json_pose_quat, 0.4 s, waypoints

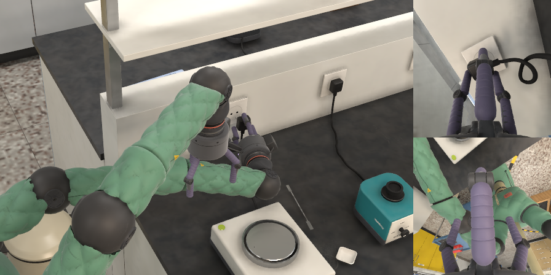R 495 10 337, 0 0 -100, 0 -100 0, 102. L 799 342 129, 29 96 -3, 0 -3 -100, 45. Camera -19 -892 1351, 37 66 -65, 89 -46 4
{"right": {"position": [0.495, 0.010, 0.337], "rotation": [0.001, 1.000, 0.000, -0.001], "gripper": 0.102}, "left": {"position": [0.799, 0.342, 0.129], "rotation": [0.687, -0.711, 0.104, -0.106], "gripper": 0.045}}

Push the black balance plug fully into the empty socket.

{"right": {"position": [0.495, 0.010, 0.338]}, "left": {"position": [0.798, 0.356, 0.128], "rotation": [0.687, -0.717, 0.080, -0.087], "gripper": 0.034}}
